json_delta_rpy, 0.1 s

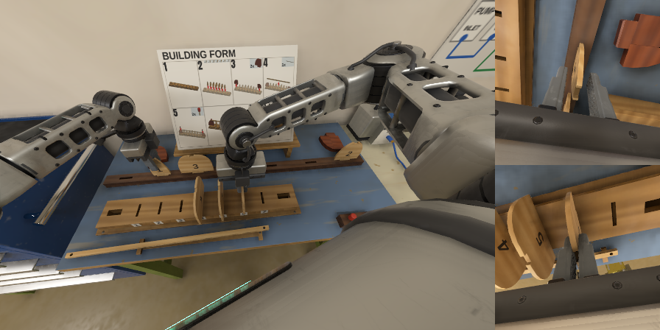R 333 -121 100, -1 0 -100, -33 -94 0, 6. L 550 98 82, 0 0 -100, 95 -33 0, 28. Base. Head -25 52. Camera 108 -32 505, 56 -26 -78, -43 -91 0

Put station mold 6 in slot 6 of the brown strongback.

{"right": {"position": {"x": 0.0, "y": 0.0, "z": -2.2}, "grip": 0.00}}
